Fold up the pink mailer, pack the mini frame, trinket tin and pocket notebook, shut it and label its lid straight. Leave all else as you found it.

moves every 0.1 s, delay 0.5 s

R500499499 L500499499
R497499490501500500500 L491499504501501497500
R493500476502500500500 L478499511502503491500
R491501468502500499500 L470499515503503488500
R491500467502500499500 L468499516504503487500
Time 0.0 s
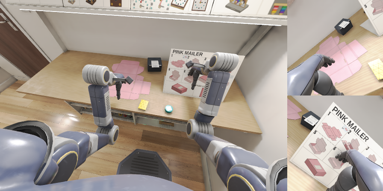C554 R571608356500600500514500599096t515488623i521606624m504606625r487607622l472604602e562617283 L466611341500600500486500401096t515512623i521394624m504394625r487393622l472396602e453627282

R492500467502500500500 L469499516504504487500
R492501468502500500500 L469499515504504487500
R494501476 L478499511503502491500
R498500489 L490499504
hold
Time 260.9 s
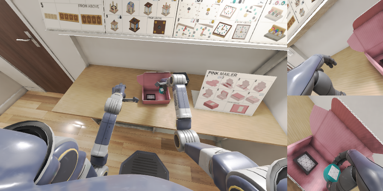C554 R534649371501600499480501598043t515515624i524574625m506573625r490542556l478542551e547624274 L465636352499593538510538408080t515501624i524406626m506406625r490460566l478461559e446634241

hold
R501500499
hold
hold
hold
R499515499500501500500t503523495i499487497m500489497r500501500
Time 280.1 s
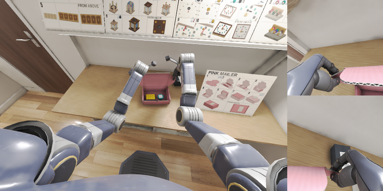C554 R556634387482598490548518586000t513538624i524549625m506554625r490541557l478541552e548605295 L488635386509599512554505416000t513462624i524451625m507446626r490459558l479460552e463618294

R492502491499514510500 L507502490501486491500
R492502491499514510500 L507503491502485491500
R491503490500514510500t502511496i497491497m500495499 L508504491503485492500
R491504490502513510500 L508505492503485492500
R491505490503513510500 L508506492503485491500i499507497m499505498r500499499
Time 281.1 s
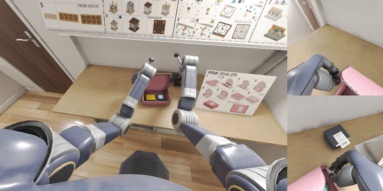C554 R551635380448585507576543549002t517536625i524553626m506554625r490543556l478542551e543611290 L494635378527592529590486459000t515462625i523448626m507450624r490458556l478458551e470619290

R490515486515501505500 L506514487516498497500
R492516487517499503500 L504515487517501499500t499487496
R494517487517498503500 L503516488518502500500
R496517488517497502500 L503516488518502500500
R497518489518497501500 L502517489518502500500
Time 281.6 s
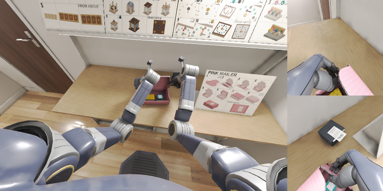C553 R548637375440574532579547538006t517532625i524553626m506555626r490543556l478542551e540622277 L498638374530582550595479478000t517463625i525446626m506449625r490457556l478458551e469625282

R497520490518497500500 L501518491518503501500
R499521491517497500500 L501518491518503502500
R499519492516497500500 L501517492517503502500
R499513494510498499500 L502511496510502501500
L503504499503502500500t499488496i497510497
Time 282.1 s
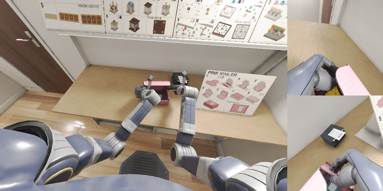C553 R548644370439558554579534551007t516533625i525554627m506556626r490543556l478542551e544633252 L498644369529561574596486474000t517462625i525445626m505449625r490457556l478458551e459632266

L503501500
Rt498517495i496489495
hold
Rt498513497i498491497m500496499
Rt500504499i500497499m500499499 Lt499490497i497509497m501503499
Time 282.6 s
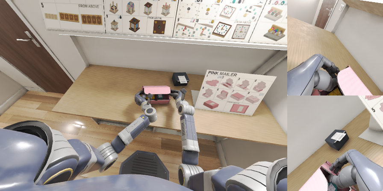C553 R548650367440543567579518559007t517533625i525554627m506555626r490543556l478542551e548635239 L497651366529540587595496470000t516462625i525447626m505448625r490457556l478458551e454634259

Rt501499500i501501500m500501500 Lt499491497i497508497m501502499
Rt500498500i500502500m500502500 Lt498492497
R498502498t500497499i500503500m500504500 Lm500502499r500500501l500500501
Rt500496500i500503500m500505500 Lt499493497m500501499
Rt499493499i498513498m500510499r500499502l500499501 Lt499493498m500501500r500500501
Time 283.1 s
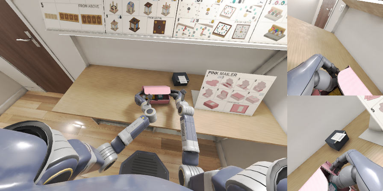C553 R548650367440543567579518559008t517532626i525555627m506555626r490543556l478542551e548635239 L497651366529540587595496470000t516462625i525447627m506448625r490457556l478458551e453634259

Rt498498499i498514498r500498506l501498505 Li498507497r500500501l501500501
Ri498510498m500505500r500499504l500499504 L502500499
Rt499502500i499500500l500499502 Lr500501501l501501501
R501499497t500503500i500501501m500499500r500499505l501499504
R507498483500500498500t500507499i500499500m500497499r500499503l501500503
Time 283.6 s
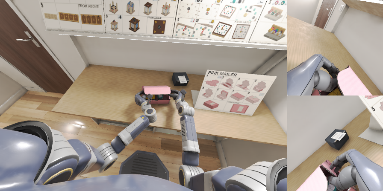C553 R548651366439543566578519560021t517526625i525562626m506562626r490542557l478541552e548635239 L497651366530540587595496469000t515463624i524447626m507448625r490457557l478458551e453634259

R516497471498499494500t500497500i500499500m500503500l501500502 Ll500500501
R528493479492497483500r500500502l500500502
R534487495487494473500t500492500i500501500m500506500
R522476508485484474500t500493500i500504500m500506500
R504464515484474481500t500496500i500503500m500503500
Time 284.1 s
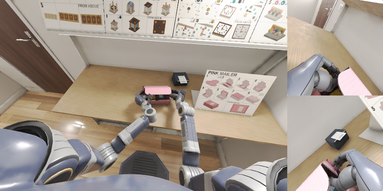C554 R550651361439546565578517560023t515530624i523571625m506565625r490540564l478539558e549635236 L498651365530540586595496469000t515463625i524447626m507448626r490458558l479459553e453634258

R494457517483469486500t500493500i500507500m500507500l501500500
R488457517483467488500t500496500i500504500m500503500e499468583
R479463515483467489500t500491500i500509500m500509500
R467472512484469489500t500497500i500503500m500503500
R456486507487475491500t500492500i500508500m500508500
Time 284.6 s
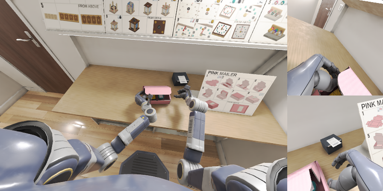C553 R560642361450578539565504576037t515520624i523573625m506573625r490540566l478539560e546633252 L498651366530540586595496469000t515463625i524448626m507448626r490458558l478459553e453634259

R447500503489480493500t500497500i500503500m500503500
R443508501490482493500t500492500i500508500m500508500
R443510501491483494500t500497500i500503500m500503500
R447512502492484495500t500492500i500507500m500507500
R453514503494486496500
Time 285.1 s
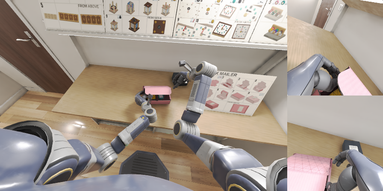C554 R546626366461591485516522596055t515512624i523582625m506582625r490540566l479539560e546616285 L498651365530540586595496469000t515463625i524448626m507448626r490458558l478459553e453634258

R469518501497492498500t500496500
R485520499499498499500 Lt499494499i499504499
R495513499 Lt500498500i500501500m500501500
Lt500501500i500499500m500499500
Lt500502500i500498500m500498500
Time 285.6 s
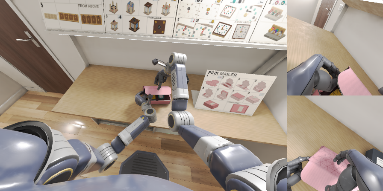C554 R518632366480589460489539592074t515502624i524592625m506592625r490540566l479539560e538607292 L498651365530540586595496469000t515463625i524448626m507448626r490458558l478459553e453634258

Lt500503500i500496500m500496500
R500501498 Lt500504500i500496500m500495500
Lt500510499i500487500m500487500r500500502l500500502
Rm500501500 Lt500506499i500490499r500500504l500500503
Ll500500503
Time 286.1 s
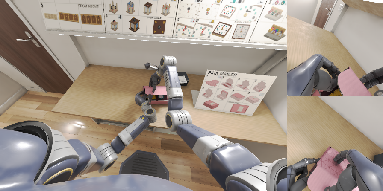C554 R514637367482589459487539591076t515501624i524593625m506592625r490540566l479539560e537608292 L498651365530540586595496468004t515465625i524446626m507447626r490458558l478459553e453634258

Lr500500503
L499499497l500500502
L494499483499501501500r500500502
Rm500500501 L488499471496503503500t500502500i499498500m500498499r500500502
L478497479489510507500l500501501
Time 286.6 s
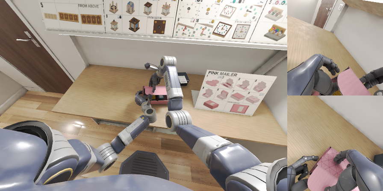C554 R513637366482589459487539591077t515501624i524593625m506593625r490540566l479539560e537608291 L498651365530540586595496468025t515473624i524434625m507433626r490458562l478459556e453634258

L470494494482517511500t500502500i500497500m500498500r500501501
L470491504481521516500t500504500i500496500m499496500l501501501
L475489509482522519500t500502500i500498500m499498500r500501501
L481487514484523523500t500506500i500494500m500494500
Rm500499500 L486486518487523525500t500502500i500498500m500498500
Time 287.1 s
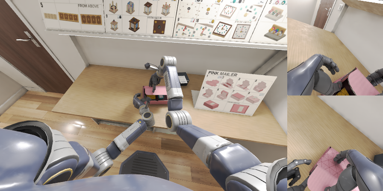C554 R513637366482589459487539591077t515501624i523593625m506594625r490540566l479539560e537608291 L492651357534549580592498462028t515475624i523432625m507432625r490458565l478460558e447635250

L490486520489523526500t500509500i500492500m500492500
L492487521489524526500t500502500i500499500m500499500
L495489521490527524500t500509500i500491500m500492500
L499492522492529521500t500501500i500499500m500499500
L505498523494532515500t500509500i500491500m500491500
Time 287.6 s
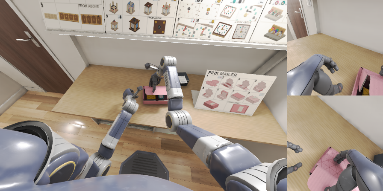C554 R514637366482589459487539591077t515501624i523593625m506593625r490540566l479539560e537608291 L480647362534584543567511427039t515480624i524426625m506426625r490460566l479461559e449635252

L510503523495535509500t500501500i500499500m500499500
L514506523495536504500t500509500i500492500m500492500
L517510523495536500500t500503500i500499500m500499500
L520515522495535499500t500509500i500491500m500491500
Rm499499500 L523519520496533499500t500504500i500496500m500498500
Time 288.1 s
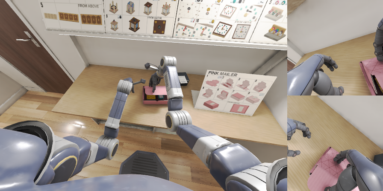C554 R513638366482589459487539591077t515501624i523593625m506593625r490540566l479539560e537608291 L478643373511598516514514402054t515488624i524419625m506419625r490460566l479461559e454631272

L525525512498524499500t500508500i500491500m500491500
L525531502499512499500t500506500m500493500
L521529493
L515521488
L509511490
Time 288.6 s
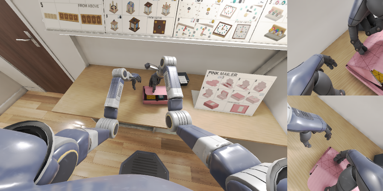C554 R514638366482589459487539591077t515501624i523593625m506593625r490540566l479539560e537608291 L488650385513599497449504414073t515497625i524409625m506410625r490460566l479461559e453621292

Rm500499501 L504504495
hold
hold
R503504495506501501500t500501500i500499500m500498500
R505507491513502502500t500506501i500497501m500497500l500500499
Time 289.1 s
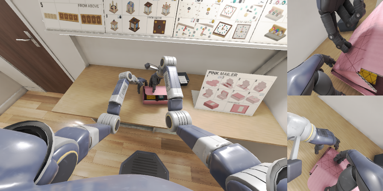C554 R513638366482589459487539591077t515501624i523593625m506593625r490540566l479539560e537608291 L497662384513599495440504420085t514504625i524403626m506403625r490460566l479461559e455621292

R504507491516501502500t500521500i500490501m500490499r500500498l500500498
R502507493518500503500t501537496i499482500m500483498r500500497l501500497
R500508495518499503500t501538493i499482499m500482497r500500497
R500509496518499502500t501523496i499492499m500490499r500500497l501500497
R500509498518499502500t500522493i500487497m499483497r500500497
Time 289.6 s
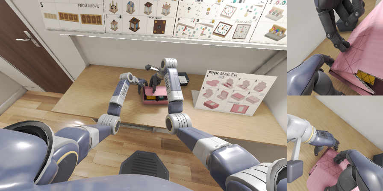C554 R515639365480593468488530595075t516502625i523592626m506592625r490540566l479539560e538614285 L498663383514599495440504420085t514504625i524403626m506403625r490460566l479461559e455621292

R500510499518499503500t500518494i500489497m499485498
R500510500518498503500t500511497i500496499m500491499r500501500
R501511500518498503500t499500500i500506501m500500501r500500502l500500502 Li502504501
R501511499517498503500t498491501i501512502m500506502 Li503505501
R501511498515498503500i501509501m500506502r500500502 Li503506502
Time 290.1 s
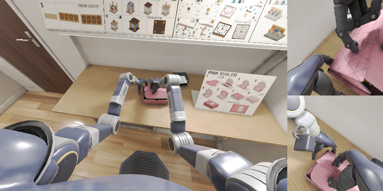C554 R515643364476597500486496599032t517526624i523571625m506576624r490540561l479539555e541627268 L497663384514599495441504419087t514504625i522400625m506403625r490460566l479461559e455621293

R500510496505499501500t498494501i501506501m500506501r500500502l500500502 Li503507502
R500508495494501499500t498497500i500503500r500500502
R499504497494501499500t498499500r500500502l500500502 Li502505501
Rt499501500
hold
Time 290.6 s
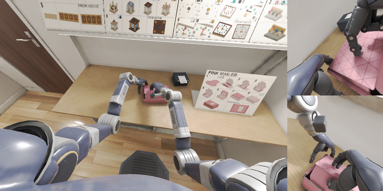C554 R515648364470591529483465592045t517516624i523576625m506576625r490540563l479539557e546633252 L497662384514599495441504419087t514504625i523400625m506403625r490460566l479461559e455621292

Rt500502500 Li501502500
R500501498499500500500i500499500m500499500
R501504496496500499500i500500501m500499500 Li501501499
R502508493493500497500t500498500i500504500m500502500
R503512489494500497500t500496500i500506500m500503500 Li500500499
R504512488496500497500 Li500499500
R504513490495500495500t501495500i500505500m499502500 Li499499501
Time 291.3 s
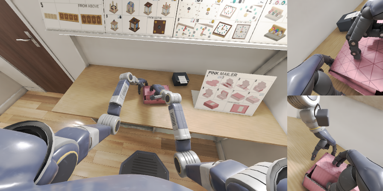C554 R515651362472593523484471594051t515513625i524579625m506580625r490540566l479539559e546633252 L497663384514599495441504419085t514504625i525405626m506403625r490460566l479461559e455621292

R502511493494500495500 L499496500i499498501
R501498495496500497500 L494485505500501500500i499499500
R503483497t500502500i500498500m499495500 L488472508
R514476497501501497500t500501500i500499500m500500499 L483465501502500501500t501496501i500502500m500503500r500500499
R526478494502501495500t500511500i500495500m500496500r500500499l500500499 L480464490504497501500t501498500i500503500r500500501
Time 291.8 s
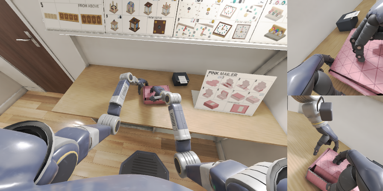C554 R516655358476596516483480596061t514510625i524584626m507588625r490540566l479539559e546633251 L498663384514599495441504420085t514504625i525404625m506403625r490460566l479461559e455621292

R533480492502501494500t500502500i500497500r500500501l501500500 L481471475507492502500t500497500i500504500m500504500
R536481491503501494500t500503500i500496500m500495501r500500501 L484480462509489504500i500505500m500505500r500500501
R536482491503501494500t500501500i500496500m500495500l500500501 L485484454511488504500t500497500i500505500m500505500
R537483492503501493500t500503500i500495500m500495500 L486484452511487504500t500493500i500505500m500505500
R537483492503501493500t500504500i500495500m500495500 L486484452511487504500t500491500i500505500m500505500
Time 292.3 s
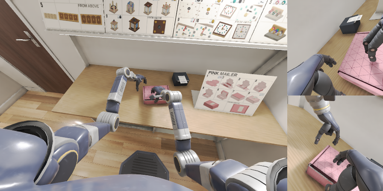C554 R521650356483598513482484597062t515509625i524585626m506587625r490540566l479539559e546633252 L491651385513599497440505420082t515502625i524404625m506405625r490460565l479461559e453621292

R533484491502501494500t500504500m500496500 L486486457510488504500t500498499i500505500m500505500
R519490494501501496500t500511498i500494499m500494498r500500498l501500499 L492491474506492502500t500498499
R506497498t500501500i500499500m500499500r500500499l501500500 L498497491t500501500i500501500m500501500
Ri500501500 Lt500494500i500503500m500503500r500500498l500500499
Rr500500501 Lt500497500i500501500m500501500r500500499l500501500
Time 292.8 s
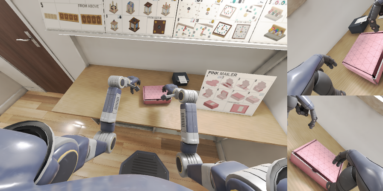C554 R542640352495598519482481596049t515515625i524578626m506579625r490540566l478539560e548633251 L482639364505598519459519411068t515495625i524412625m506412625r490460566l479461559e450633265

Lt500494500i500503500m500503500r500500498l500500499
Lt500501500i500499500m500499500r500500501l500500501
R500498498
R500497498 Li500498500
hold
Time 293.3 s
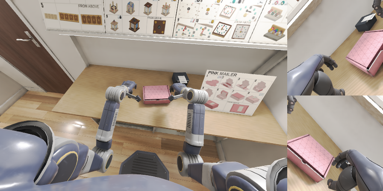C554 R549636351500598520482480596041t515519625i524575625m506576625r490540566l479539560e549633251 L479636356500596526467525409058t515490624i524417625m506417625r490460565l479461559e449635257

hold
R502500501502500500500
R515502511509503501500
R530505523517505501500
R537506529521506501500
